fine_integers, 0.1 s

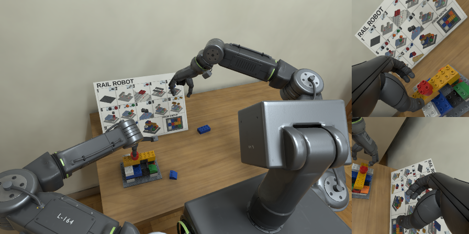R 566 -56 326, 0 0 -100, 59 81 0, 41, tips 13 13 105, 20 66 105, 5 67 105, -8 34 55, -18 33 50. L 501 159 163, 0 0 -100, -99 11 0, 41, tips 13 -13 105, 20 -67 105, 5 -66 106, -8 -34 56, -18 -33 50. Base. Camera -57 245 789, 70 -32 -64, -38 -92 4
56636,-5593,32623,-9759,-29831,52,4135,1276,1258,10473,2010,6636,10548,510,6669,10476,-801,3367,5529,-1792,3299,4975,50084,15905,16297,21005,-23356,16,4126,1302,-1261,10483,2006,-6655,10533,539,-6640,10556,-841,-3362,5563,-1785,-3272,4972,0,0,0

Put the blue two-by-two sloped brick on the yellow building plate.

54652,-4344,28257,-5645,-30869,66,4219,1275,1164,10473,2010,6727,10548,507,6651,10470,-805,3375,5482,-1770,3260,4938,54144,18713,20222,21403,-22979,9,4180,1318,-1261,10488,2003,-6659,10530,536,-6645,10552,-844,-3370,5586,-1762,-3263,4973,-2,-2,0
